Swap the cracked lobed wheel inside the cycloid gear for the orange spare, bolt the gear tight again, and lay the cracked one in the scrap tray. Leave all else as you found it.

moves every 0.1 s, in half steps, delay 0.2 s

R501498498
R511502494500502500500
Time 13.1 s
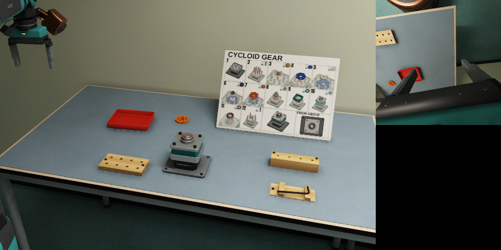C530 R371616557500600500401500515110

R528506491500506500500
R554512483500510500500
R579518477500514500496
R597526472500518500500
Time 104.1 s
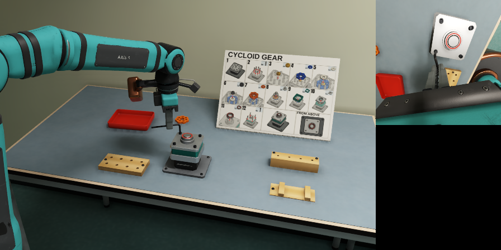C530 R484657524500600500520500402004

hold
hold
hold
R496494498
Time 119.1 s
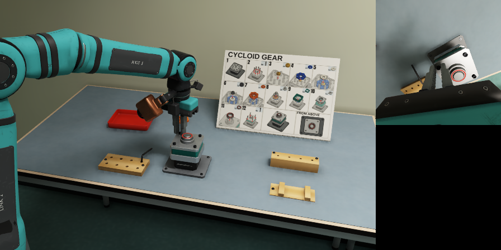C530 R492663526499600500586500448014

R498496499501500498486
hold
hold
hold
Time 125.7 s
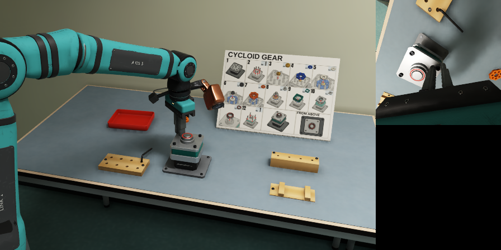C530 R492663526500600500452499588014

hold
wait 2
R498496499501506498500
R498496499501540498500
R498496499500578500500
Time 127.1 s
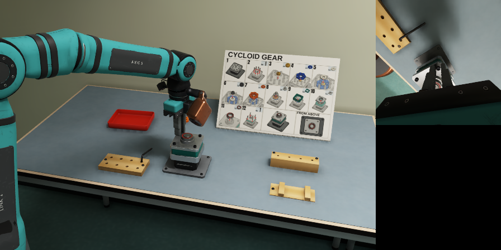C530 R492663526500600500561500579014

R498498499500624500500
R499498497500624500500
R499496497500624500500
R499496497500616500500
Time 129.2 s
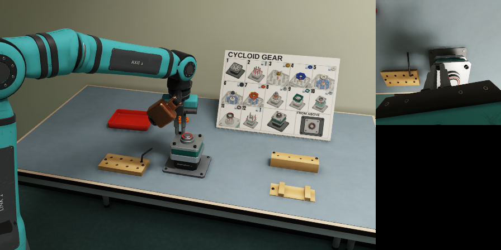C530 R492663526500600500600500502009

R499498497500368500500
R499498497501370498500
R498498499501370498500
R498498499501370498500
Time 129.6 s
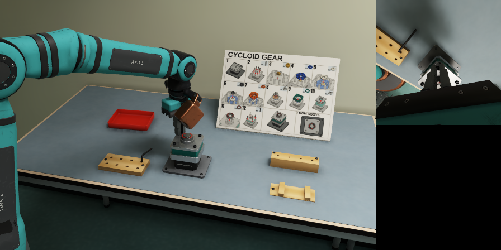C530 R492663526499600500570500571009

R498498499501370498500
R498498499501370498500
R499498497500370500500
R499498497500370500500
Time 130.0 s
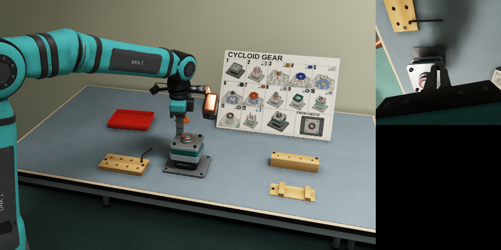C530 R492663526500600500501500600009

R498498499502370501500
R498498499502370501500
R498498499502370501500
R498498499502370501500
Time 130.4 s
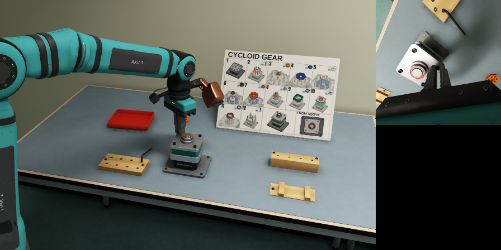C530 R492663526500600499431501573009

R498498499502370501500
R498498499502370501500
R496498500502370501500
R496498500500370500500
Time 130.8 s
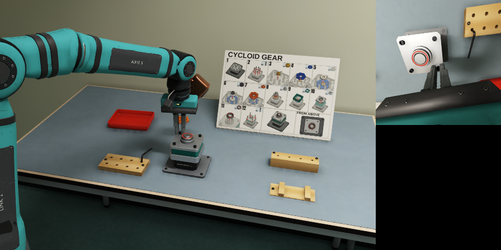C530 R492663526500600500400500505009

R496498500500370500500
R496498500499370502500
R496498500499370502500
R496498500499370502500
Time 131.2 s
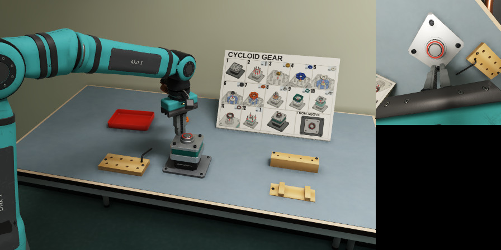C530 R492663526501600500425501434009

R496498500499370502500
R496498498499370502500
R496498498499376502500
R496498498499412502500
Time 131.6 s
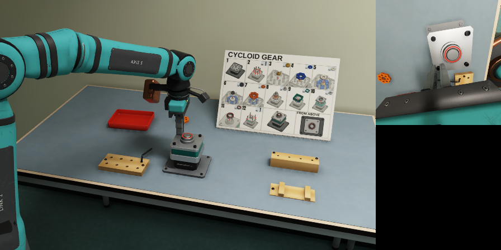C530 R492663526501600500492500400009

hold
hold
hold
hold
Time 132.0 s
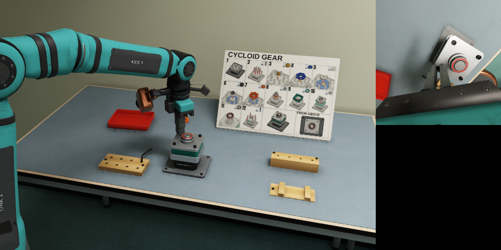C530 R493662526500600500547500412009

R496498498500500500500
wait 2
R496498498500500500515
R496498498500500500505
hold
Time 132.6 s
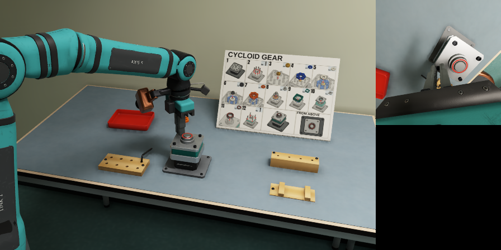C530 R493662526500600500548500412009

hold
R498498499500526500500
R498498499500568500500
R498498499500606500500
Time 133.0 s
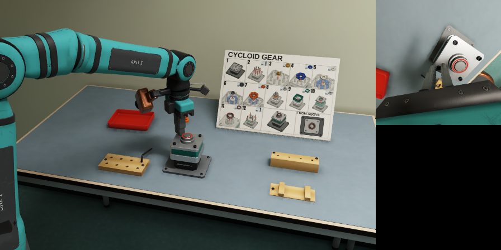C530 R492663526500600500549500413014

R498498499500628500500
R499498497502634501500
R499496497502636501500
R499496497501636498500
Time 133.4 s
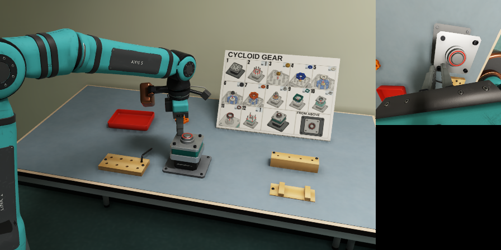C530 R492663526500600499500499400014

R498496499501636498500
R498496499501636498500
R496496498500636500500
R496496498500636500500
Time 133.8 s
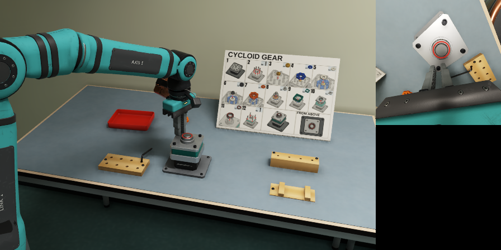C530 R492663526500600500428500430014

R496498498500636500500
R499498497501636498500
R499498497501636498500
R499496497501636498500
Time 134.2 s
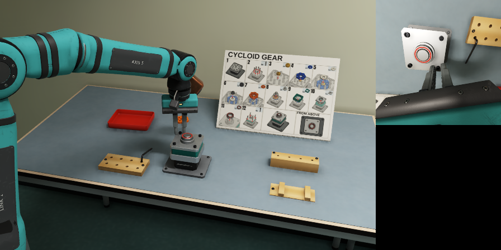C530 R492663526499600500400499503014

R498496499500636500500
R498496499500612500500
R498498499498570499500
R498498499
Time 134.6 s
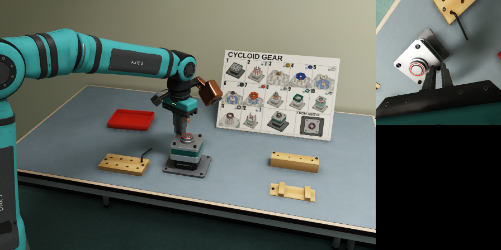C530 R492663526500600500433499574014

hold
hold
hold
hold
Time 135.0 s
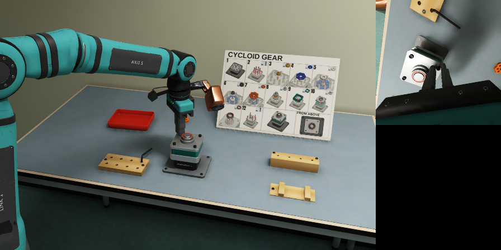C530 R492663526500600500459500591014

R498496499500506500500
R498496499500540500500
R498496499500580500500
R498496499500608500500
R496496498500620500500
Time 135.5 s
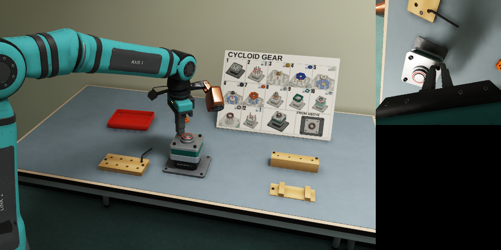C530 R492663526500600500470500595014

R496496498500622500500
R496498498500624500500
R498498499500624500500
R499498497500624500500
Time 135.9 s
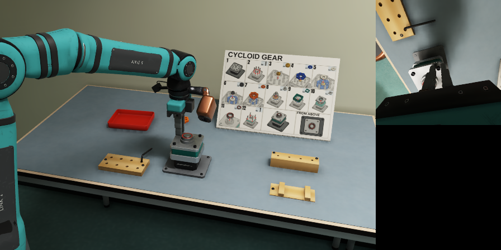C530 R492662526500600500538500593014

R499496497500622500500
R499496497500622500500
R498496499500622500500
R498498499500624500500
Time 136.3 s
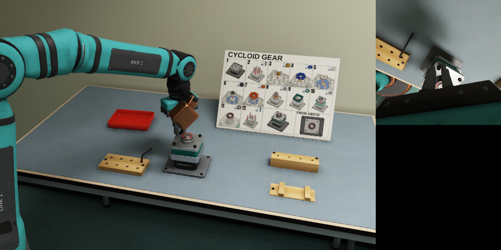C530 R492662526500600500590500544014

R498498499500624500500
R498498499500616500500
R498498499499582502500
R498498499499544502500
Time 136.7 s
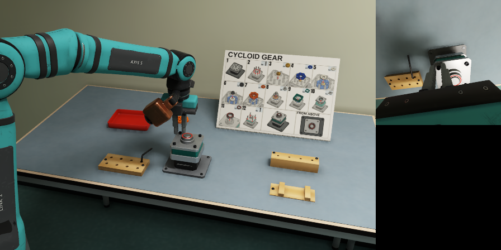C530 R492662526500600500596500473014

hold
R499496497
hold
R499496497501500498486
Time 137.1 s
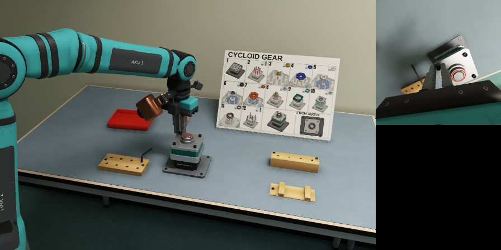C530 R492663526500600499585500448014

hold
hold
hold
R498498499500492500500
R498498499500456500500
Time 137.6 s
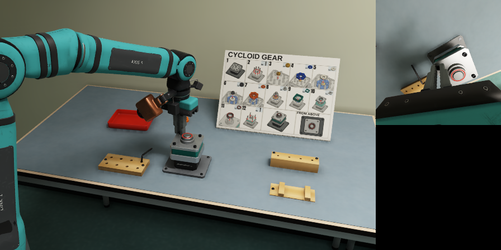C530 R492662526500600500585500448009

R498498499500416500500
R496498498500386500500
R496498498500374500500
R496498498500372500500
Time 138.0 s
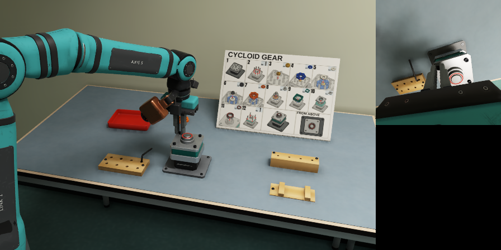C530 R492662526500600500597500475009

R496498498500370500500
R496498498500370500500
R496498498500370500500
R496498498500370500500
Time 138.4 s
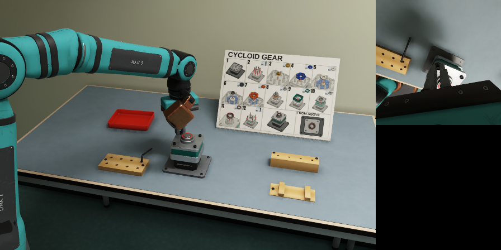C530 R492662526500600500587500548009

R496498498500370500500
R496498498500370500500
R496498498500370500500
R496498498502370501500
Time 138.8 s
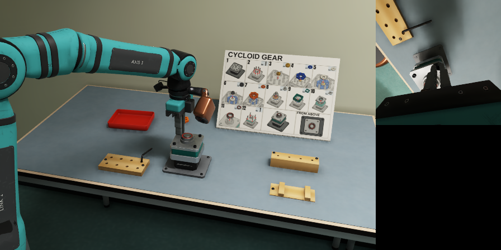C530 R492662526500600500529500596009

R496498498502370501500
R496498498502370501500
R496498498502370501500
R496498498502370501500
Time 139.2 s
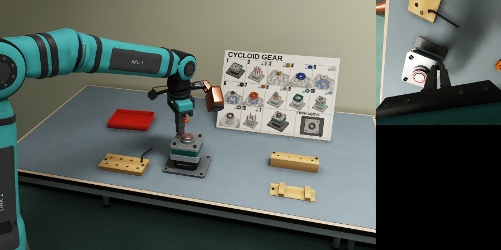C530 R492662526500600500455500589009

R496498498502370501500
R496498498502370501500
R496498498500370500500
R498498499500370500500
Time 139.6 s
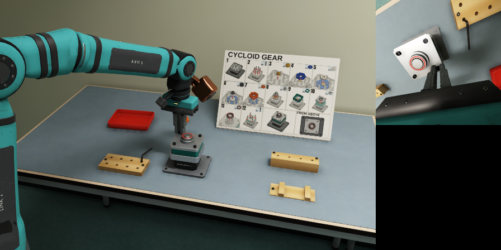C530 R492662526500600500406500533009

R498498499500370500500
R498498499499370502500
R498498499499370502500
R498498499499370502500
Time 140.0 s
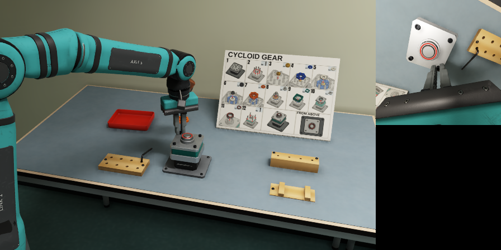C530 R492662526501600500409501458009

R498498499500370500500
R498498499500370500500
R498498499500370500500
R498498499499370502500
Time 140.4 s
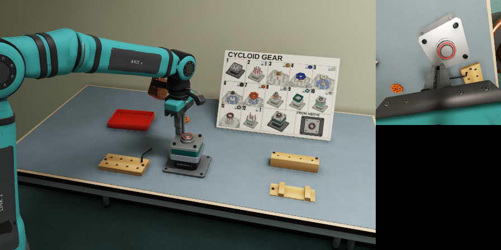C530 R492662526500600500464500407009

R498498499499376502500
R498498499500412500500
R498498499500454500500
hold
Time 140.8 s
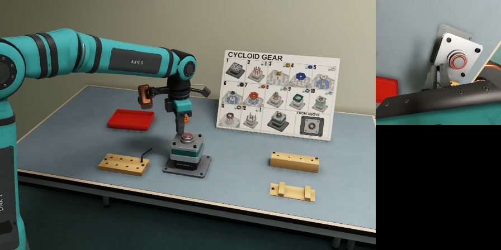C530 R492662526500600500537500407009

hold
hold
hold
R498500499500500500514
R498500499500500500505
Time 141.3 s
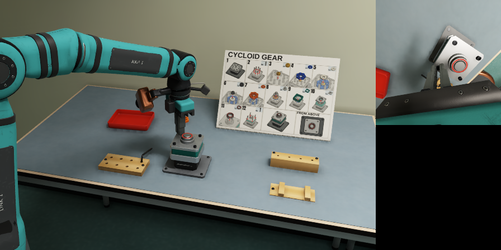C530 R492662526500600500548500412009

R498498499
hold
R496496498501524498500
R497496497500566500500
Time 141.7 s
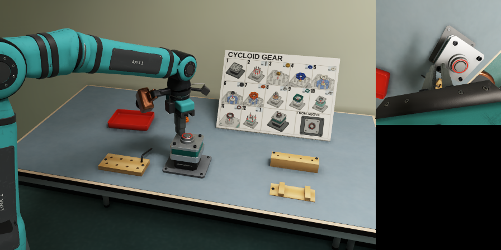C530 R492663526500600500548500412014

R497496497500606500500
R498496499500628500500
R498498499500634500500
R498498499501636498500
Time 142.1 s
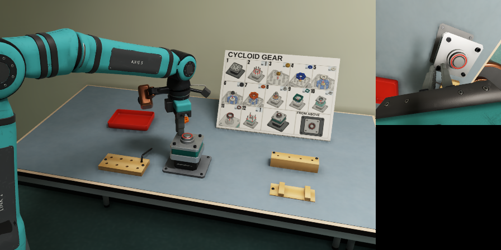C530 R492662526500600500519500402014

R498496499501636498500
R496496498501636498500
R497496497500636500500
R499498497500636500500
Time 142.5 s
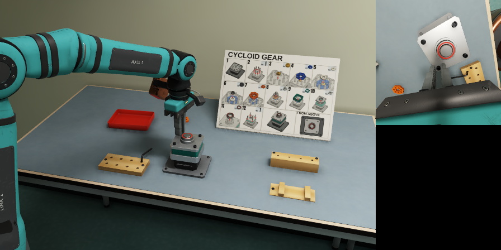C530 R492662526500600500444500417014

R499498497501636498500
R498498499501636498500
R496496498501636498500
R498496499501636498500
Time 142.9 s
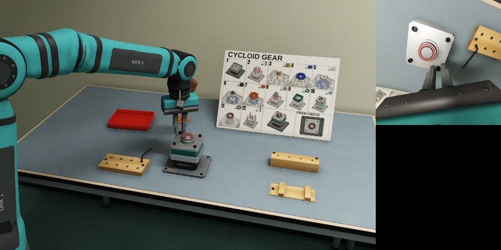C530 R492662526499600500401499483014

R498496499500636500500
R498498499500636500500
R498498499500612500500
R498498499498570499500
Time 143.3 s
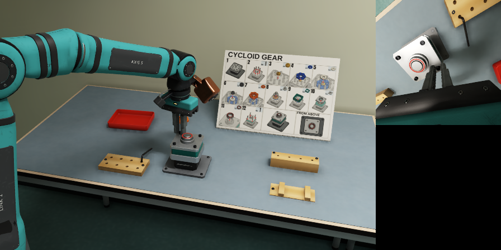C530 R492662526500600500419500559014

hold
hold
hold
hold
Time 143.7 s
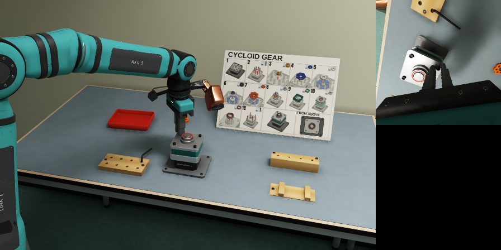C530 R492662526500600500458500591014

R496496498
R496496498501506498500
R498496499501540498500
R498496499500578500500
R498496499500608500500
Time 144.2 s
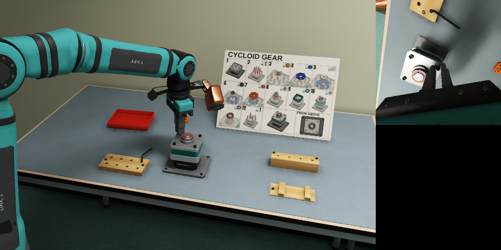C530 R492662526500600500461500592014

R498496499500620500500
R498496499500622500500
R499498497500624500500
R499498497500624500500
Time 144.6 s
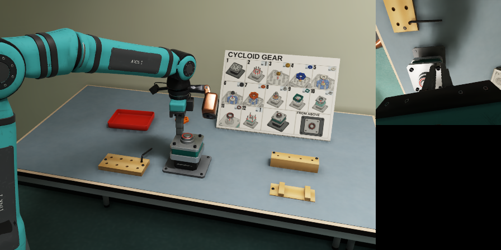C530 R492662526500600500520500598014

R499498497500624500500
R498496499500622500500
R498496499500622500500
R498496499500624500500
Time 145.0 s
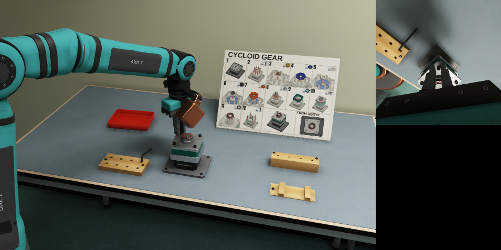C530 R492662526500600500580500560014

R498496499500624500500
R498498499500624500500
R498498499500616500500
R498498499500582500500
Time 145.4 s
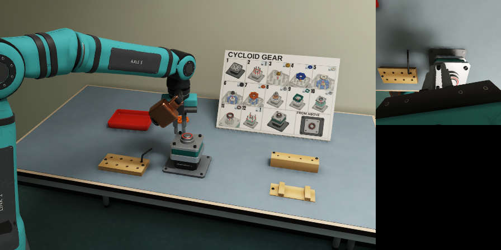C530 R492662526500600500600500491014

R498496499502544501500
hold
hold
R499498497
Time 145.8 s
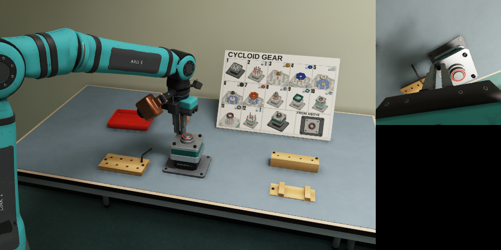C530 R492662526500600500586500448014

R499498497500500500486
hold
hold
hold
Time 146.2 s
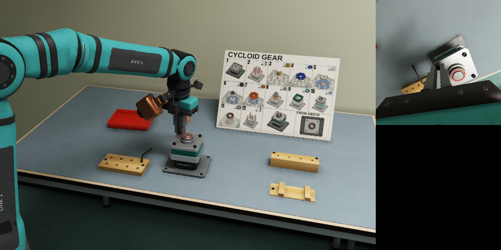C530 R493662526500600500585500448009

R498498499500492500500
R498498499500456500500
R498498499500416500500
R498498499500386500500
R498498499500374500500
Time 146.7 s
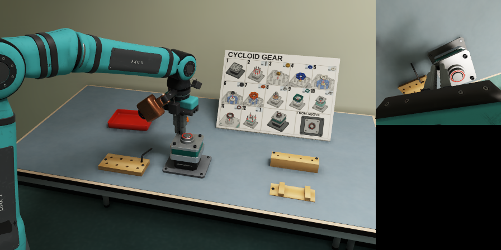C530 R493662526500600500591500459009

R498496499500372500500
R498496499501370498500
R496498498501370498500
R496498498501370498500
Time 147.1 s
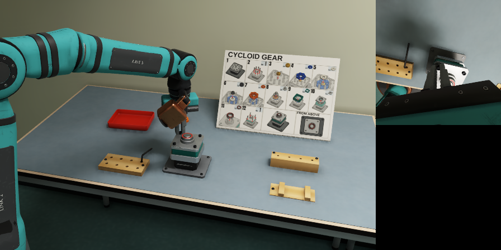C530 R492662526499600500595501531009

R496498498501370498500
R498498499501370498500
R498498499501370498500
R498498499500370500500
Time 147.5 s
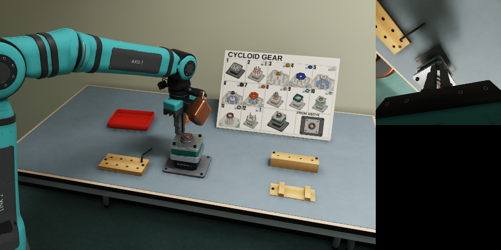C530 R492662526500600500547501588009

R498498499502370501500
R498498499502370501500
R498498499503370499500
R498498499503370499500
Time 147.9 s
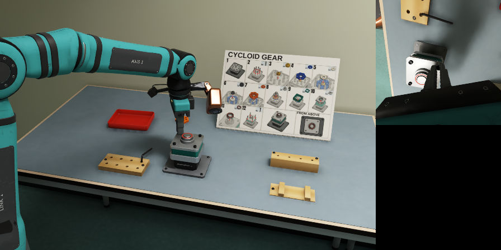C530 R492662526500600499473501596009

R498498499502370501500
R498498499502370501500
R498498499502370501500
R498500499502370501500
